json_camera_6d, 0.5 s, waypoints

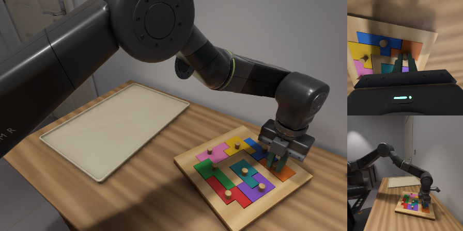R 274 134 593, 2 80 60, 72 41 -56, 14. Base. Camera 513, -2 -80 -60
{"arm": {"position": [0.274, 0.134, 0.593], "rotation": [0.694, -0.446, 0.565, 0.720, 0.409, -0.561], "gripper": 0.014}, "base": [0.000, 0.000, 0.000]}

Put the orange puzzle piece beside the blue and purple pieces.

{"arm": {"position": [0.275, 0.135, 0.594], "rotation": [0.694, -0.448, 0.563, 0.720, 0.408, -0.562], "gripper": 0.032}, "base": [0.000, 0.000, 0.001]}
